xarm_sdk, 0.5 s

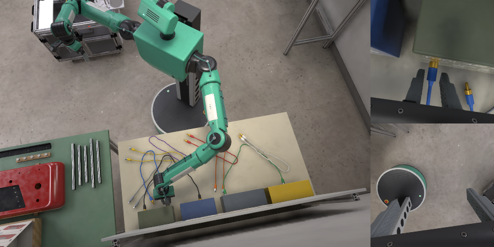R 347 -434 375, 0 0 -100, 0 -100 0, 110. L 751 408 76, 32 29 -90, 68 -74 0, 26. Base. Camera 728 568 1546, -28 -21 -94, -53 84 -3
right.set_servo_cartesian([347.4, -434.0, 374.9, -179.9, 0.1, 0.0])
right.set_gripper_position(850)
left.set_servo_cartesian([751.0, 408.0, 76.3, 179.7, -25.3, 42.6])
left.set_gripper_position(198)
base.move(0.0, 0.0, 0.0)

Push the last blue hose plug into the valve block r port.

right.set_servo_cartesian([347.5, -434.1, 374.7, -179.9, 0.0, 0.0])
left.set_servo_cartesian([759.1, 343.6, 99.6, 179.8, -25.9, 51.8])
left.set_gripper_position(221)
